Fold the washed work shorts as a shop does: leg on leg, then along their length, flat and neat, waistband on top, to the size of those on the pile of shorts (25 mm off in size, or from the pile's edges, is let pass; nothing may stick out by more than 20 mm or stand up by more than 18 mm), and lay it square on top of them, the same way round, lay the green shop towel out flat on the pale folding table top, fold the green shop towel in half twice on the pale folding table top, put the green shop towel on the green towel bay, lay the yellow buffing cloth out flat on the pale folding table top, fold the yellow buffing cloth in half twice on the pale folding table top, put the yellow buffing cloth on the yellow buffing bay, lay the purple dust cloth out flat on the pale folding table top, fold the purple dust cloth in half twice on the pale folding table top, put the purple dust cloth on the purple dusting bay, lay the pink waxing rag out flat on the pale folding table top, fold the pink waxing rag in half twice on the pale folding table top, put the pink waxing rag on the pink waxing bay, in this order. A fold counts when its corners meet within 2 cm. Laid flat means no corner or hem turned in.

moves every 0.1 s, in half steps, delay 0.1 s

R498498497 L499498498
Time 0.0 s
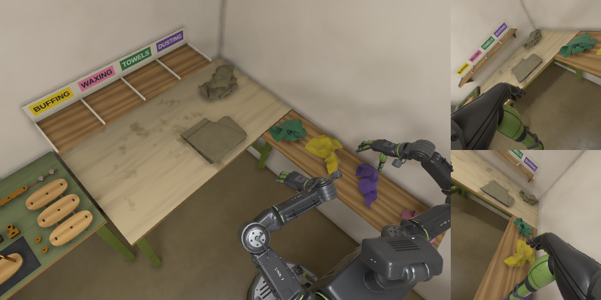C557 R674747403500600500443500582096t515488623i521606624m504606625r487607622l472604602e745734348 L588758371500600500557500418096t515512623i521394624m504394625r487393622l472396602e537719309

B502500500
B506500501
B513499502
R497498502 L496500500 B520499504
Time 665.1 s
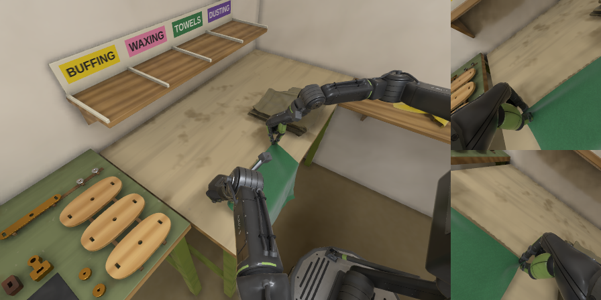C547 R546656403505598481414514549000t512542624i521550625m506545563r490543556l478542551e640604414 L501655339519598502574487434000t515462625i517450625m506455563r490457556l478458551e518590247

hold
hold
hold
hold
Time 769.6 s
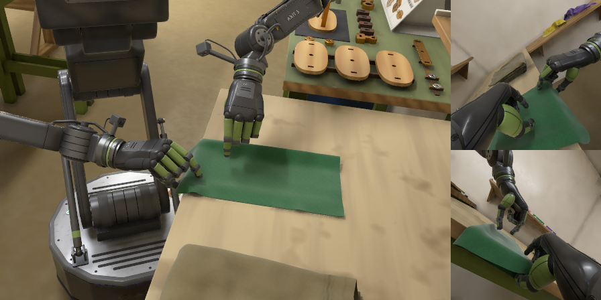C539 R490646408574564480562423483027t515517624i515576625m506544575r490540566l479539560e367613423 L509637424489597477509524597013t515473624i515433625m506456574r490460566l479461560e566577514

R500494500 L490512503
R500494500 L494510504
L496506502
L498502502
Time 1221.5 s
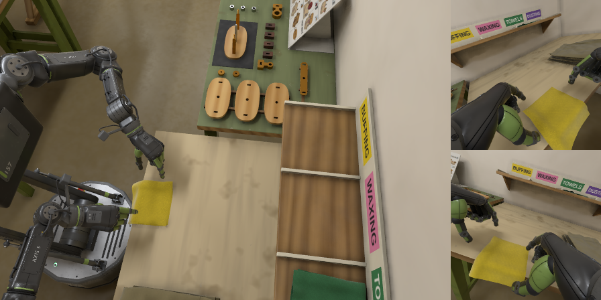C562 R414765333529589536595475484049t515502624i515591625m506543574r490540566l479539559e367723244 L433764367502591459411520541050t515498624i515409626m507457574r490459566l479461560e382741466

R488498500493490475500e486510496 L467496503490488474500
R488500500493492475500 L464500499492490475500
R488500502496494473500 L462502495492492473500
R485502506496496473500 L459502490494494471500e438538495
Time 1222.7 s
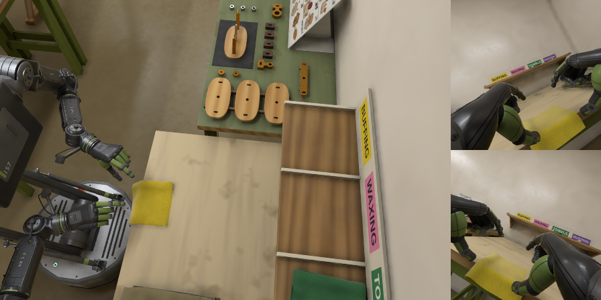C562 R407766336571562534565424501049t515502624i515591625m506543574r490540566l479539559e356737244 L411765362560562450436575517050t515498624i515409626m507457574r490459566l479461560e337765460

R502516502498498488500 L494520499498496486500
R502530500501498494500 L500534500499498494500
R502546500 L502548502
R504554501500500500500 L504554503
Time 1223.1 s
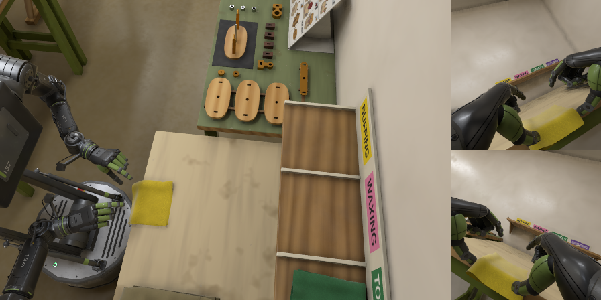C562 R407771336575556535559419503049t515502624i515591625m506543574r490540566l479539559e356739246 L410771361566556450443581514050t515498624i515409626m507457574r490459566l479461560e324768454

R506552501 L506552503
R508542501e508514515 L506544501
R508532501 L506534501
R506518501 L504518501
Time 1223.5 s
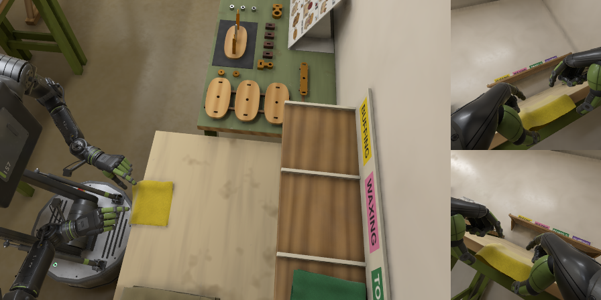C562 R408782336575556535559419503049t515502624i515591625m506543574r490540566l479539559e356744249 L411782362567556450443581514050t515498624i515409626m507457574r490459566l479461560e322769452

L502506500
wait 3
R500498500
L502500500
hold
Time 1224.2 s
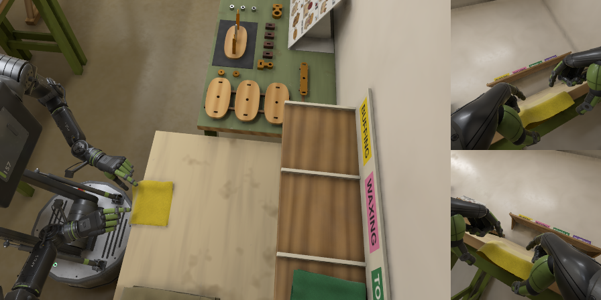C562 R409783336575556535559419503049t515502624i515591625m506543574r490540566l479539559e356744249 L411783362566556450443581514050t515498624i515409626m507457574r490459566l479461560e323769452

L502500500
hold
hold
R506500501499500496500t500495500i500505500 L504500501501502496500t500507500i500493500
R512500502499500494500t500488500i500511500 L508502497501502492500t500512499i500488499
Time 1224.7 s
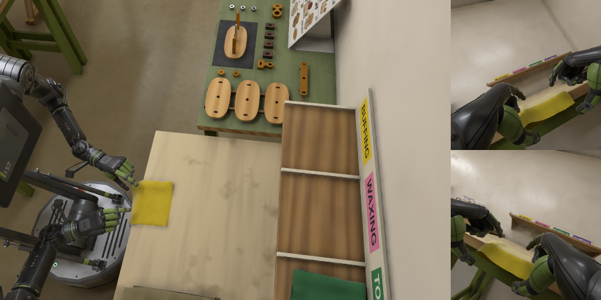C562 R409783336575556535559419503050t515502624i515591625m506543574r490540566l479539559e356744249 L412784362567556450443581514051t515498624i515408626m507457574r490459566l479461560e323769452

R518502503497498490500i500511500 L513502496501502490500
R520504503498498488500 L517502496500502488500
R522504501497498490500 L521502497500502488500
R526502500497500492500i500501500 L525502497499502492500
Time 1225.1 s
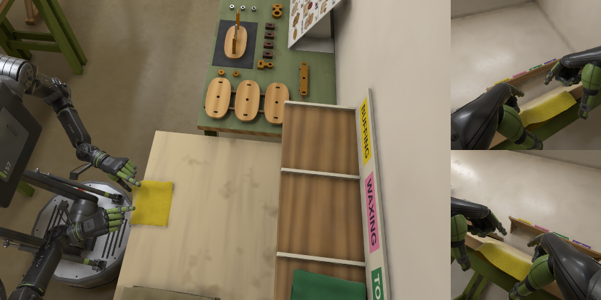C562 R413784336579550535552415505067t515491624i515602624m506543574r490540566l479539559e358745251 L415784361570550450450585516068t515509624i515397625m507457574r490459566l479461560e328769452

R528500500 L525500497501500496500
R529500498 L525498497
R529498498 L527498498
R527498498e516492504 L529498498
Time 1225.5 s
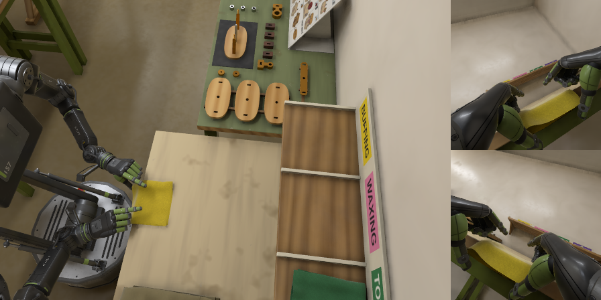C562 R420784336581548534550413505067t515491624i515603624m506543574r490540566l479539559e360745252 L421784360571548449453587516068t515509624i515397625m507457574r490459566l479461560e334770451

R527498498 L527498498
R523496495 L522498499
R512492498 L514492500
R500490500 L504488499
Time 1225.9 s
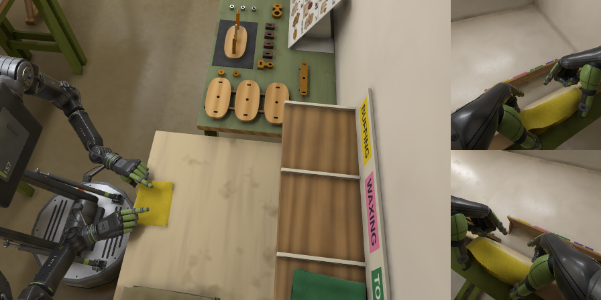C562 R424784335581548534550413505067t515491624i515603625m506543574r490540566l479539559e362744253 L426784360571548449453587516068t515509623i515397625m507457574r490459566l479461560e337771450

R494486501 L494484499
R490484501 L490484501
R488484502 L488484502
R488486502 L488482500
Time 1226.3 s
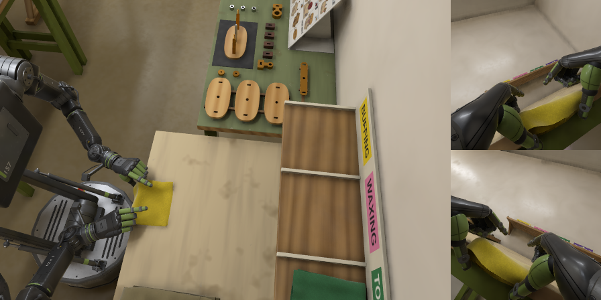C562 R423781335581548534550413506068t515490624i515603625m506543574r490540566l479539559e362743252 L425781360571548450453587516068t515510623i515397625m507457574r490459566l479461560e336771449

R488484502 L488482500
R490480503 L490480501
R492480503 L492480503
R494480501 L492482501
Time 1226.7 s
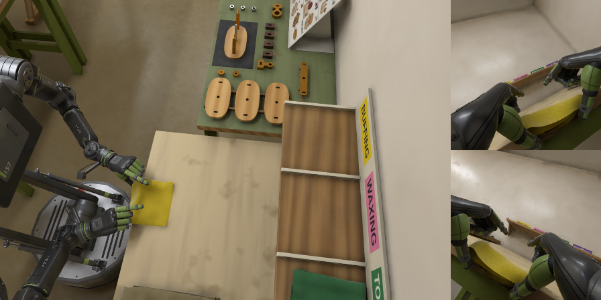C562 R420777336581549534550413506068t515490624i515603625m506543574r490540566l479539559e361742250 L422777360571548450453587516068t515510623i515397625m507457574r490459566l479461560e332771449

R496484501 L494484501
R496488501 L496488501
L498494502
hold
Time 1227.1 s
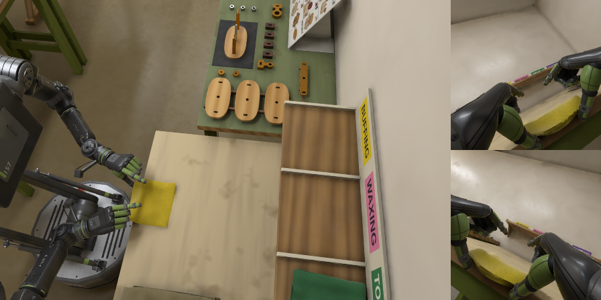C562 R419775336581548534550413506068t515490624i515603625m506543574r490540566l479539559e360741249 L421775360571548449453587516068t515510623i515397625m507457574r490459566l479461560e331771449

hold
R500500500502500502500t500508501i500495501 L500500502500500502500t500492501i500505501
R498504500501500504500t500514501i500488501 L498502502499500504500t500485501i500512501
R496506499501500506500t500512500i500487500e504496499 L498506502499500506500t500486500i500513500e485502492
R494508497501500508500t500509499i500490499 L495510503499500508500t500489500i500510500
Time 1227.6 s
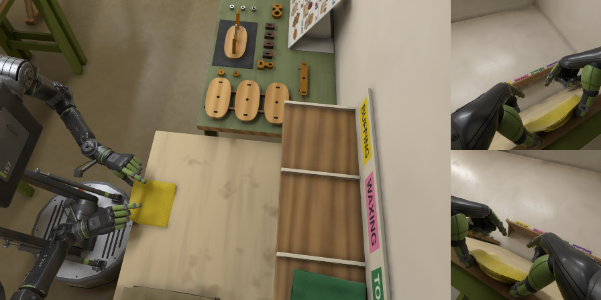C562 R419775336580549534551414505057t515498625i515597626m506543574r490540566l479539559e360741249 L421775360571549449451586516057t515502625i515403626m507457574r490459566l479461560e330771449

R494508497503500508500t500510500i500489500 L497512504501498510500t500487500i500511500
R492510497503500510500t500512500i500488500 L497510504501498510500t500493500i500512500
R494508497501502508500t500505500i500495500m500500499r500500499 L497508504499500508500t500495500
R496504497501502504500t500502500i500497500m500500501r499500500 L497506504499500506500t500497500
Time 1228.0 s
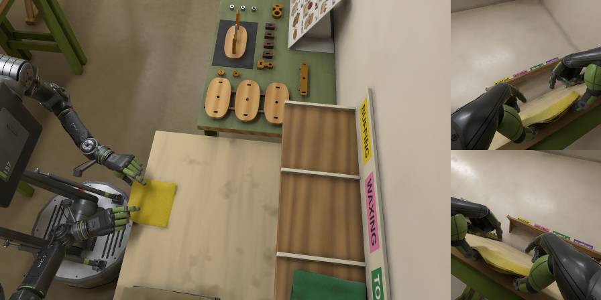C562 R418778335576554535557418503035t515512625i515581625m506543574r490540566l479539559e360740248 L421778361568554450445582515034t515487624i515419626m507457574r490459566l479461560e327772447

Rt500502500i500498500m500500501r499500500
R500500500i500497500r500500501 L500500500t500497500i500501500
Rt500499500i500499500r501500500 Li500505500r500500499l500500499
Rt500504499i500494499m500500498r501500499l500500499 Lt500501500i500501500r500501500l500499500
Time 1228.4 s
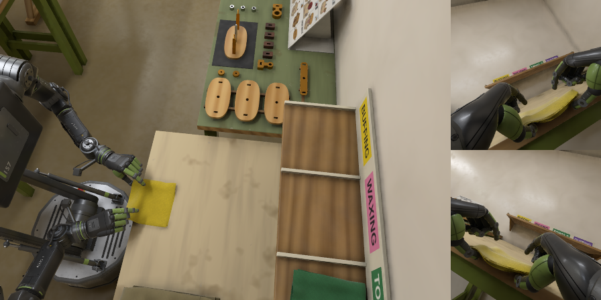C562 R417778335576555535558419502030t515515625i515577625m506543575r489540566l479539559e359740248 L420779361566556450443581515029t515484624i515423625m507457574r490459566l479461560e327771448

Rt500501500i500499500m500500499r500500499l500500501 Lt500499500i500499500
Rt500506500i500496500m500500499l500500499 Lt500495500i500505500
R498500500i500497500m500500501r500500501l500500501 L496500501t500495500i500505500
R496502499t500505500i500496500 L494500501t500495500i500505500
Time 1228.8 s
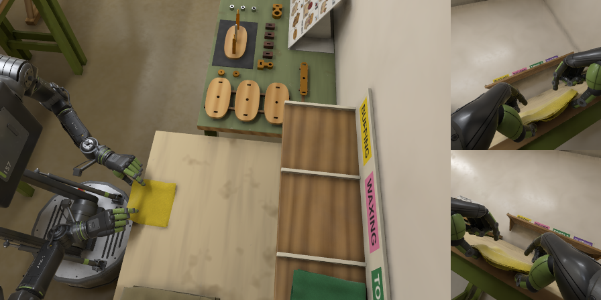C562 R417778335576555535558419502026t515517624i515574625m506543574r490540565l479539559e359740248 L420779361566556450443581515026t515482624i515425625m507457574r490460566l479460560e327771448

R496504499t500504500i500496500 L496502501t500495500i500505500
R496504499t500504500i500496500 L497502504i500505500
R496504499t500504500i500496500 L497504504t500496500i500506500
R496504499t500504500i500496500 L496504501t499495500i500506500
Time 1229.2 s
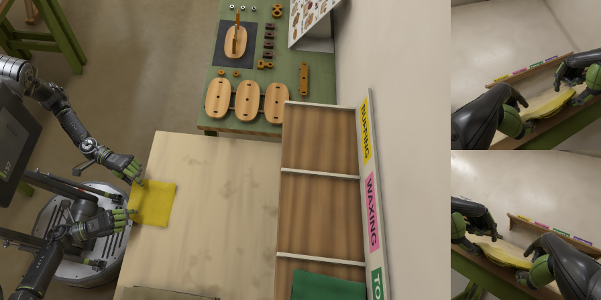C562 R417779334576555535558419502018t515523624i515569625m506543574r490540566l479539560e359741248 L419779361566556450443581515017t515476625i515433626m507457574r490460566l479460560e326771448

R496502501t500505500i500496500 L496504501t500495500i501506500
R494502501t500505500i500496500 L494504501t500495500i501506500
R494502501t499505500i500496500 L496504501t500495500i501506500
R496502501t499505500i500496500 L498504502t500495500i500506500
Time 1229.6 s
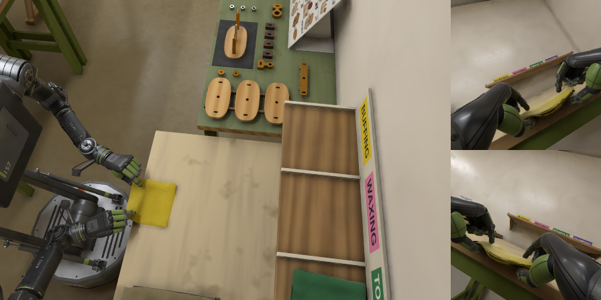C562 R416780334576555535558419502010t516528625i515565625m506543574r490540566l479539560e358741248 L418780361566556450443581515008t515471625i516440626m507457574r490460566l479460560e325771448

R498504502t499505500i500496500 L498502502t500495500i501506500
R496504501t500505500i500495500 L496502501t500495500i501506500
R494502501t500505500i500495500 L495502503t500495500i501506499
R494502499t501506500i501495500 L493502503t500494500i501507498
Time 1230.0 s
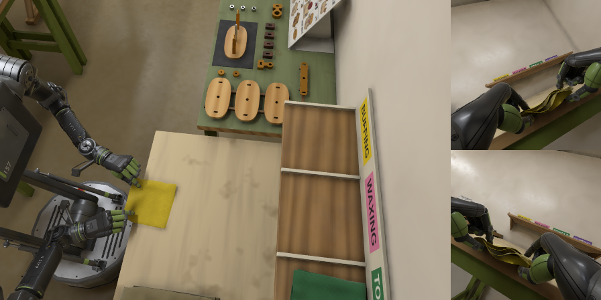C562 R415781334576555535558419502003t515533625i515560626m506543574r490540566l479539560e358742249 L418781362566556450443581515000t515465625i517446626m507457574r490460566l479460560e324771448

Rt500506500i501495500 Lt500493499
Rt500506500i501495500 Lt500493499i500502499
Rt500507499i501494499 Lt501491498i501507498r500500499
Rt500508499i501493499 Lt501487496i502512496m500500497r500500497l500500498
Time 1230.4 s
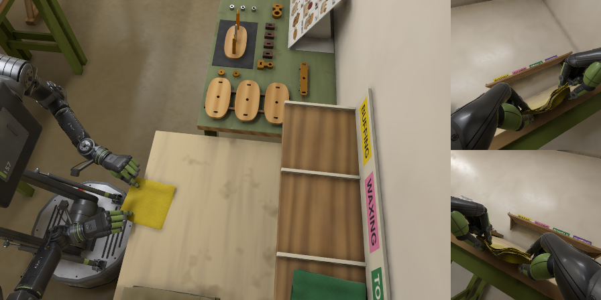C562 R414782334576555535558419502000t515539626i516556626m506543574r490540566l479539560e358742249 L417782362566556450443581515000t515463626i516446626m507457574r490460566l479460560e324770449

Rt500507499i500495499 Lt501487495i502515495
Rt501509497i501492497m500500499r500500499l500500499 Lt501486495m500500497r500500497l501500497
Rt501514495i502486495m500500497r500500497l501500497 Lm500500497r500500497
Rt502516495i503485495 Lm500500497r500500497l501499498
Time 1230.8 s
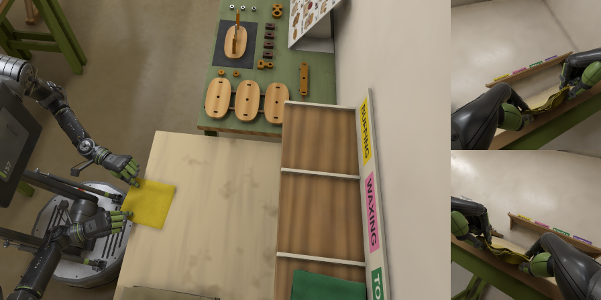C562 R414782334576555535558419502000t514539626i516555627m506543574r490540566l479539560e358742249 L417782362566556450443581515000t515463625i516448626m507457571r490460563l479460557e324770449

Rm500500497r500500497l501500497 Lm500500497r500500497l500500498
Ri502485495m500500497r500500497l501500497 Lm500500497r500500497l500500498
Rm500500497r500500497 Lm500500497l500500498
Rm500500497r500500497l500500498 Lm500500497r500499498l500499498
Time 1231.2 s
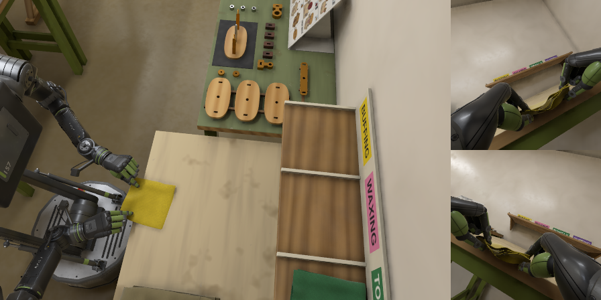C562 R414782334576555535558419502000t515539626i517555627m506544570r490540562l480539556e358742249 L417782362566556450443581515000t515463625i516448626m507456567r490460560l479460555e324770449

Rm500500497r500500497l500500498 Lm500500497r500499498l500499498
Rm500500497l500500498 Lm500499498l500499498
Rm500500497r500501498l500501498 Lr500499499
R500496500500500502500m500500497 L500498500m500499499l500499499
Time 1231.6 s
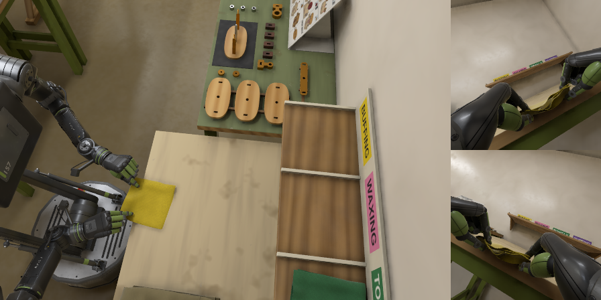C562 R414782334576555535558419502000t514539626i516555626m506544566r491540559l479539553e358742249 L417782362566556450443581515000t515463625i516448626m507456564r490460557l478459552e324770449

R500492500m500501498r499501498 L502492500500500502500r499499499
R502484500499500504500r499501499l500501499 L504482501499498504500r499499499
R506476501501502506500m500501499 L506474501501498504500r500498499
R508468499501502506500r500502499l500501499e509482491 L510466499501498504500
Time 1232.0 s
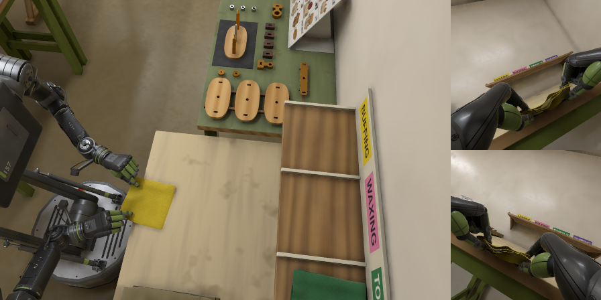C562 R414780334575557535560420502000t514539626i516555627m506544563r490541557l479540552e358741248 L417780362566556450442580515000t515463625i516448626m507455563r490458556l478458551e324771448

R510462499501502506500 L514462500499496506500
R516458500501502506500l500501500 L516458500499496508500
R520456501501502506500 L518454499499498508500
R522454501501502506500 L522452499501498506500
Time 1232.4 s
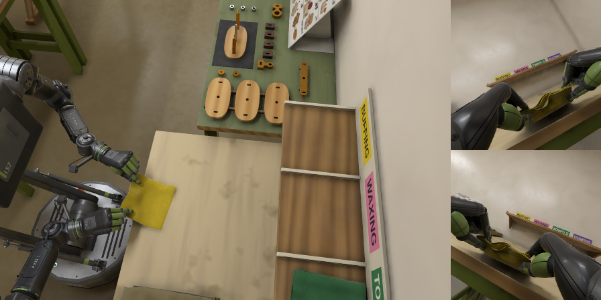C562 R417773334572560534564423501000t514539626i516555627m506545563r490543556l478541551e359737246 L420772362564559451438578513000t515463625i516448626m507455563r490457556l478458551e331771451

R524450501503502507500 L526448502499498506500
R528448500503502507500e519468495 L528448502499498506500
R535444499501502506500 L530444502499498506500
R536442499501502504500 L534444501499498506500
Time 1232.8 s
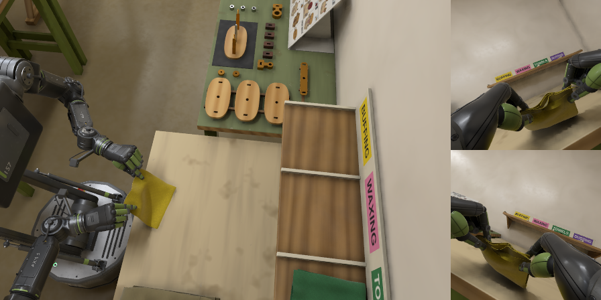C562 R422763334570563534567426498000t514539626i516555627m506545563r490543556l478542551e362732244 L425762362562562452434575512000t515463625i516448626m507455563r490457556l478458551e344769453

R538440501503502505500 L538442499499498506500e575482497
R538440501503502507500 L539442497499498506500
R538440499e524458499 L538440499497498506500
R536442499501502504500 L538440501497498506500
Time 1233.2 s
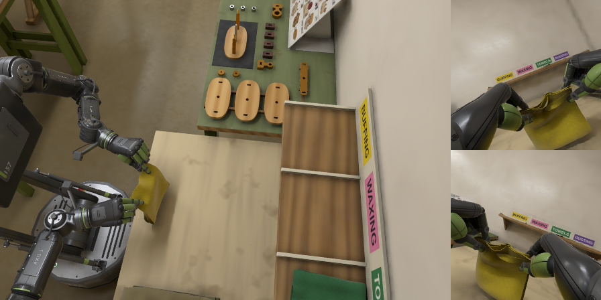C562 R432749334567566534571430496000t514539626i516555627m506545563r490543556l478542551e368722244 L435749361559565453430571510000t515463625i516448626m507455563r490457556l478458551e363765452

R536444499 L538440501
R536444501504502503500 L540442500499500504500
R538446501504502503500 L542444500e558464490
R538444501502500502500 L542444502497498504500
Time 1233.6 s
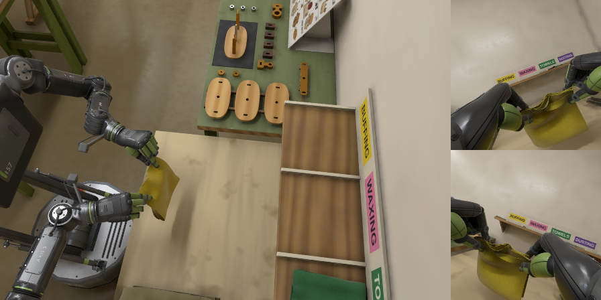C562 R439739334566566535572431494000t514539626i516555627m506545563r490543556l478542551e371717244 L442738361558566452428569509000t515463625i516448626m507455563r490457556l478458551e374761449

R538448501502500502500 L538450503
R532456503502500502500e515466506 L530458504
R526462504 L522464503500500502500
R516474502500500502500 L514476502
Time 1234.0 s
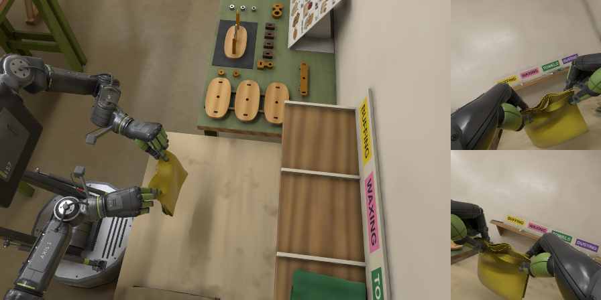C562 R447728334565567536574433493000t514539626i516555627m506545563r490543556l478542551e374709246 L451728361557567452427568508000t515463625i516448626m507455563r490457556l478458551e384754447

R506488501
L500494502
hold
L498498502
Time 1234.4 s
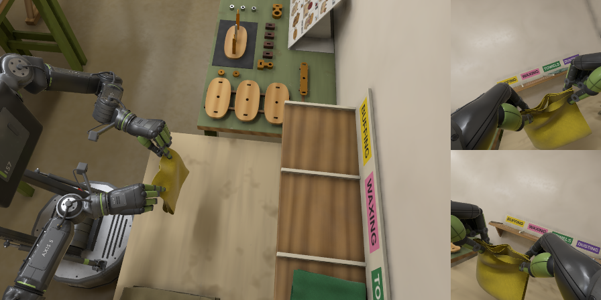C562 R450725334564568536574434493000t514539626i516555627m506545563r490543556l478542551e375706246 L453725362556568452426567508000t515463625i516448626m507455563r490457556l478458551e386752447

hold
hold
R496498501 L496498501
hold
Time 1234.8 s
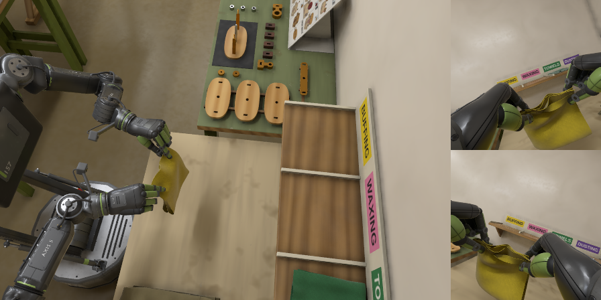C562 R450725334564568536574434493000t514539626i516555627m506545563r490543556l478542551e375707246 L453725362556568452426567508000t515463625i516448626m507455563r490457556l478458551e386752447

hold
hold
hold
hold
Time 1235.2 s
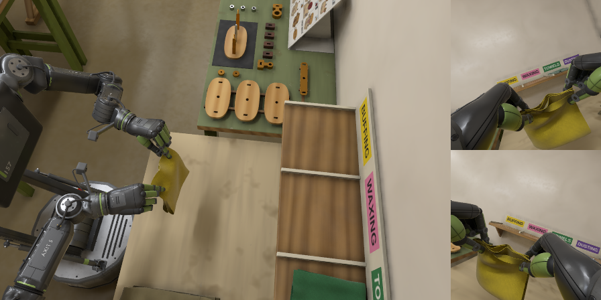C562 R450725334564568536574434493000t514539626i516555627m506545563r490543556l478542551e375707246 L453725362556568452426567508000t515463625i516448626m507455563r490457556l478458551e386752447

R498492502 L498492500
R498480502e502482500 L498480500e502480502
R498462502e502464500 L498462502e501462504
R498448500e500454500 L498448502e504452501
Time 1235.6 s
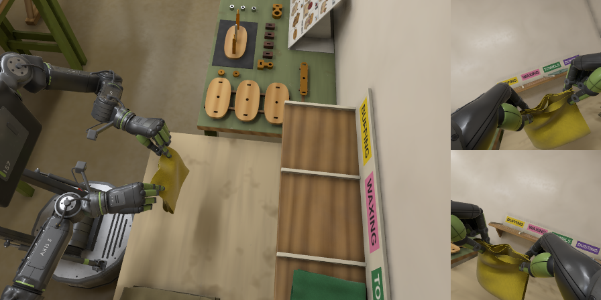C562 R450722334564568536574434493000t514539626i516555627m506545563r490543556l478542551e375705246 L453722362556568452426567508000t515463625i516448626m507455563r490457556l478458551e387751447

R498446500e500452500 L498446502e506454499
R498452500e500456500 L498452500e502458498
R498456502e502458500 L498454500e500458500
R498456502e502458500 L498456500e500458500
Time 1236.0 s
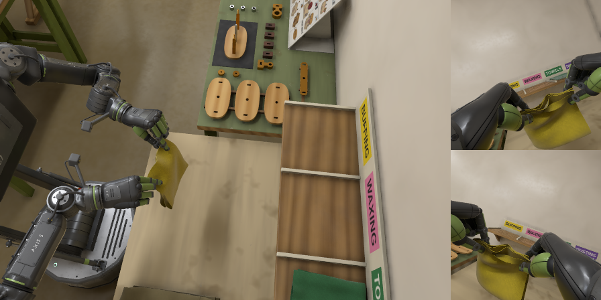C562 R450711334564568536574434493000t514539626i516555627m506545563r490543556l478542551e375693246 L453710362556568452426567508000t515463625i516448626m507455563r490457556l478458551e388738447

R498456502e502460500 L496458501e500460502
R498464502e500464500 L496466501e496464501
R496480501e500476500 L498480502e492474503
hold
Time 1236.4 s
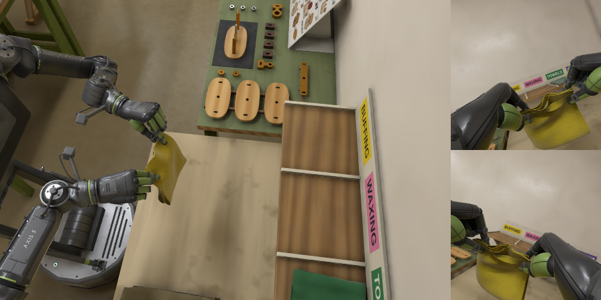C562 R450704334564568536574434493000t514539626i516555627m506545563r490543556l478542551e375686246 L453703362556568452426567508000t515463625i516448626m507455563r490457556l478458551e387732447

hold
R498498500
hold
hold
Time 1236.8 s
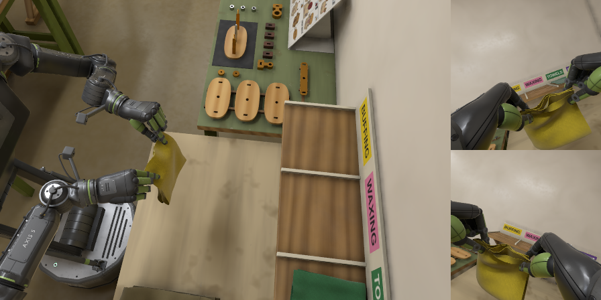C562 R450704334564568536574434493000t514539626i516555627m506545563r490543556l478542551e375685246 L453704362556568452426567508000t515463625i516448626m507455563r490457556l478458551e386731447

hold
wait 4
B505498502
B514496504
B524493507
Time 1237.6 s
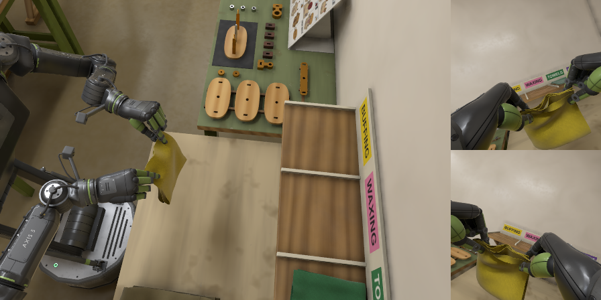C562 R450703335564568536574433493000t514539626i516555627m506545563r490543556l478542551e376685246 L453703362556567452426567508000t515463625i516448626m507455563r490457556l478458551e387731447

B533490510
B541488513
B546486515
B551485517
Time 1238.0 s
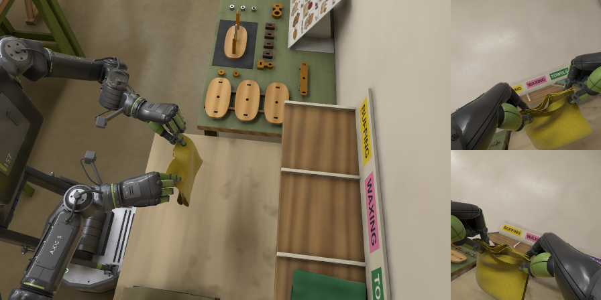C562 R466704333563568538575433496000t514539626i516555627m506545563r490543556l478542551e392685242 L468703360558568454426567505000t515463625i516448626m507455563r490457556l478458551e397731443

B553484517
B553484517
B551485516
B548486516
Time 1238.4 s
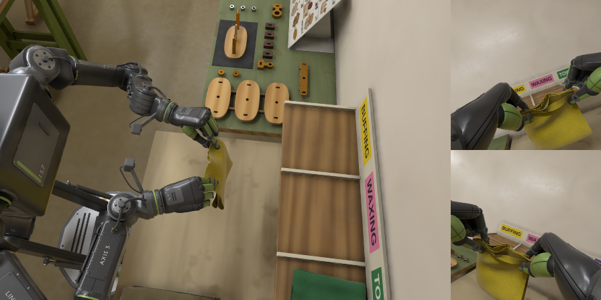C562 R493704331560568542575434500000t514539626i516555627m506545563r490543556l478542551e427685236 L493703358560568458426567501000t515463625i516448626m507455563r490457556l478458551e419731437

B543487514
B536489511
B528492509
L494496501 B518495506
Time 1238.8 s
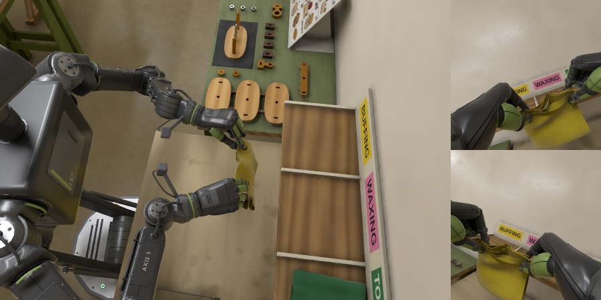C562 R508704330559568543575434502000t514539626i516555627m506545563r490543556l478542551e443685234 L508704358561568460426567499000t515463625i516448626m507455563r490457556l478458551e430731435

B509497503
hold
hold
hold
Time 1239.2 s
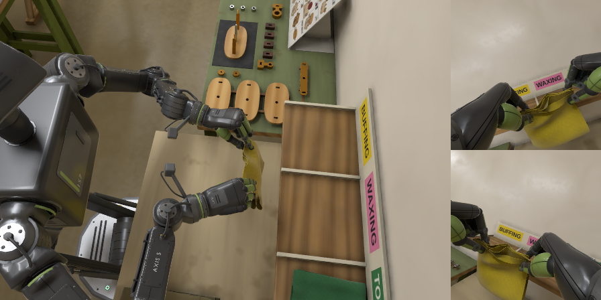C562 R511703331559568544575433503000t514539626i516555627m506545563r490543556l478542551e449685233 L510703358562568460426567498000t515463625i516448626m507455563r490457556l478458551e434731434

hold
hold
hold
hold
